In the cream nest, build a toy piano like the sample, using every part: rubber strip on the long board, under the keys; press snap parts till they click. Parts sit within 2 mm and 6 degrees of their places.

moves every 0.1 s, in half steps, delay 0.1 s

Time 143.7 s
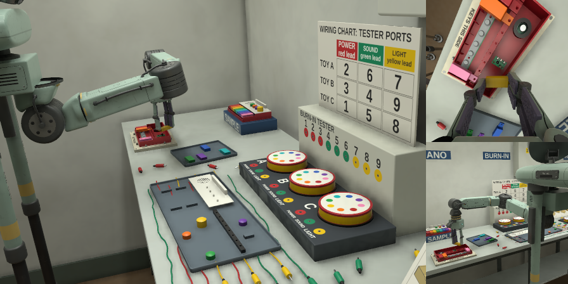C518 R436611663500600499577500564044e461553577

R395500567502570501500
R420500552502554501500
R447500537503538499500
R473506518502520501500
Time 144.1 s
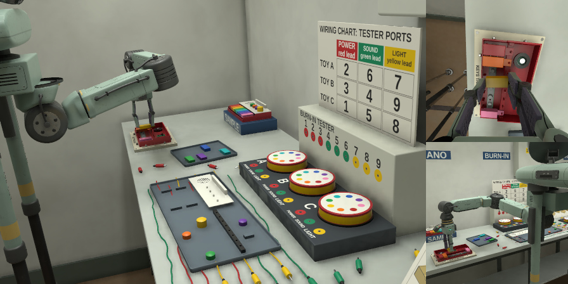C518 R418611674500600500596500529044e454551591

R491510506500508500500
R500508500
hold
hold
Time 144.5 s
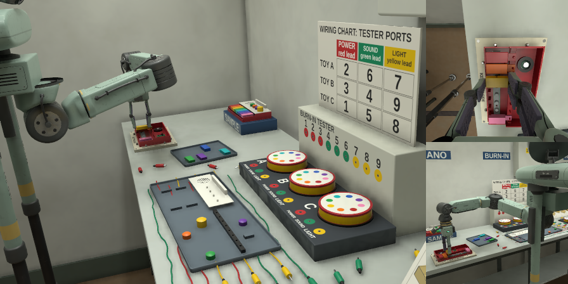C518 R417612675500600500597500525044e453552592

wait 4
R500504500
R500508500
R500512500
R500514500
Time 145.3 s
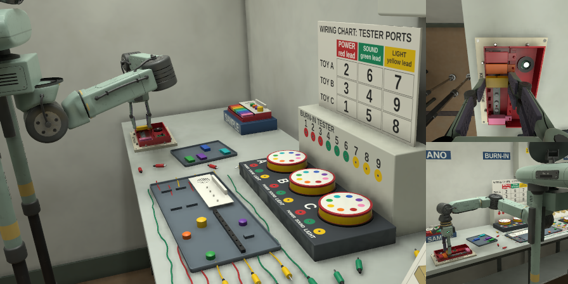C518 R417613675500600500597500526044e453552592

R498516499
R500514500
R500510500
R500508500
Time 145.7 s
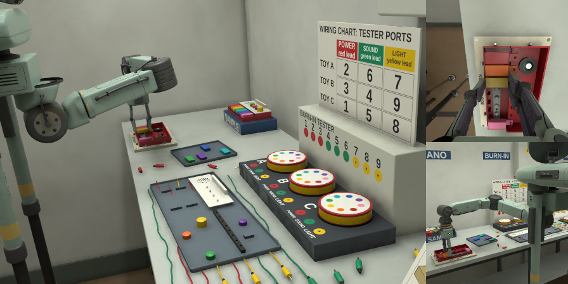C518 R417616675500600500597500525044e454553592

hold
hold
R500502500500500500515
R500502500500500500505
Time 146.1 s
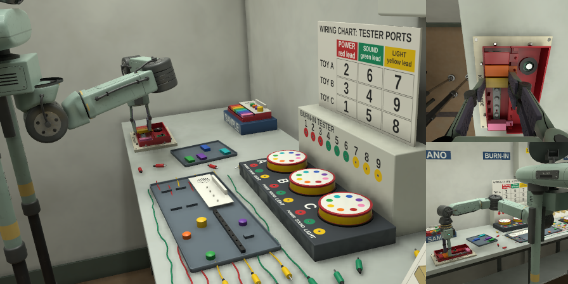C518 R417616675501600500597499525048e454553592

hold
R500498500
hold
hold
R500500500
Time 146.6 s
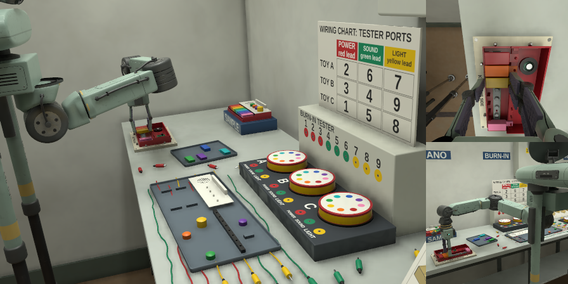C518 R417616675501600500597499525049e454553592

hold
R500498500
R500488500
R500480500500498500505
R503482495500496500500
R511488483500490500500
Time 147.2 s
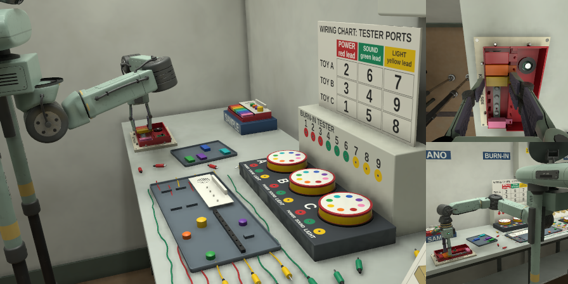C518 R417614675500600500596500526051e454552592

R529496457500474500500
R547498430500456500500
R565500406499442502500
R572500392499432502500
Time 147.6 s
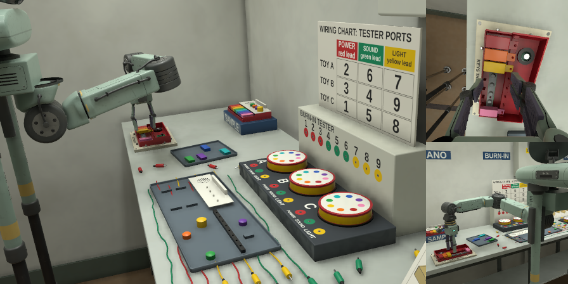C518 R426612662500600501585499552054e461552578

R579502382499426502500
R579500382500426500500e530522369
R579500382498426499500e519524371
R579500382497426501500
